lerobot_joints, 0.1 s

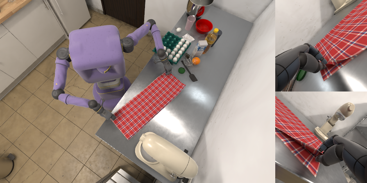R joints 82 23 -81 91 -140 38 -139, 613 28 933, 29 29 -91, 68 61 41, 0, tips 18 31 106, 26 46 107, 7 46 107. L joints 100 133 -103 133 47 -42 46, 297 579 926, 18 11 -98, -86 -47 -21, 0, tips 16 -36 106, 26 -43 106, 7 -43 106. Torso joints 284. Camera 917 150 2161, -37 9 -92, 21 98 1
{"right_j1.pos": 81.5, "right_j2.pos": 22.8, "right_j3.pos": -81.4, "right_j4.pos": 90.7, "right_j5.pos": -140.1, "right_j6.pos": 38.1, "right_j7.pos": -138.9, "right_grip.pos": 0, "right_thumb_x.pos": 17.5, "right_thumb_y.pos": 31.5, "right_thumb_z.pos": 106.3, "right_index_x.pos": 26.3, "right_index_y.pos": 46.1, "right_index_z.pos": 107.4, "right_middle_x.pos": 7.2, "right_middle_y.pos": 46.2, "right_middle_z.pos": 107.4, "left_j1.pos": 99.7, "left_j2.pos": 132.8, "left_j3.pos": -102.8, "left_j4.pos": 132.8, "left_j5.pos": 47.1, "left_j6.pos": -42.2, "left_j7.pos": 46.5, "left_grip.pos": 0, "left_thumb_x.pos": 16.2, "left_thumb_y.pos": -36.3, "left_thumb_z.pos": 105.6, "left_index_x.pos": 26.3, "left_index_y.pos": -43.2, "left_index_z.pos": 106.4, "left_middle_x.pos": 7.2, "left_middle_y.pos": -43.2, "left_middle_z.pos": 106.5, "t1.pos": 284.5}

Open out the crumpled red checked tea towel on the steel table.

{"right_j1.pos": 81.6, "right_j2.pos": 22.8, "right_j3.pos": -81.5, "right_j4.pos": 90.8, "right_j5.pos": -140.0, "right_j6.pos": 38.2, "right_j7.pos": -138.9, "right_grip.pos": 40, "right_thumb_x.pos": 16.5, "right_thumb_y.pos": 14.1, "right_thumb_z.pos": 105.1, "right_index_x.pos": 26.3, "right_index_y.pos": 66.3, "right_index_z.pos": 105.8, "right_middle_x.pos": 7.2, "right_middle_y.pos": 65.8, "right_middle_z.pos": 106.3, "left_j1.pos": 99.7, "left_j2.pos": 132.7, "left_j3.pos": -102.9, "left_j4.pos": 132.8, "left_j5.pos": 47.1, "left_j6.pos": -42.2, "left_j7.pos": 46.5, "left_grip.pos": 40, "left_thumb_x.pos": 16.8, "left_thumb_y.pos": -12.6, "left_thumb_z.pos": 105.5, "left_index_x.pos": 26.3, "left_index_y.pos": -66.1, "left_index_z.pos": 106.4, "left_middle_x.pos": 7.2, "left_middle_y.pos": -65.6, "left_middle_z.pos": 107.4, "t1.pos": 284.5}
